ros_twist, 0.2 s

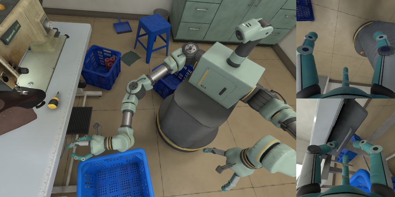R 789 -308 14, 75 -65 -12, -9 8 -99, 44, tips 0 -30 147, 26 15 146, -26 15 146. L 419 222 130, 0 0 -100, 0 -100 0, 142, tips 0 82 147, 71 -41 147, -71 -41 147. Camera 718 2 734, -44 -29 -85, -67 74 10

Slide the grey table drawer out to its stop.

right_twist: {linear: {x: 0.029, y: -0.031, z: -0.001}, angular: {x: -0.14, y: -0.14, z: 0.02}}
right_gripper: {position: 0.036}
right_thumb: {thumb_x: 0.000, thumb_y: 0.007, thumb_z: 0.000}
right_index: {index_x: -0.007, index_y: -0.004, index_z: 0.000}
right_middle: {middle_x: 0.007, middle_y: -0.004, middle_z: 0.000}
left_twist: {linear: {x: 0.000, y: 0.000, z: 0.000}, angular: {x: 0.00, y: 0.00, z: 0.00}}
left_gripper: {position: 0.142}
left_thumb: {thumb_x: 0.000, thumb_y: 0.000, thumb_z: 0.000}
left_index: {index_x: 0.000, index_y: 0.000, index_z: 0.000}
left_middle: {middle_x: 0.000, middle_y: 0.000, middle_z: 0.000}
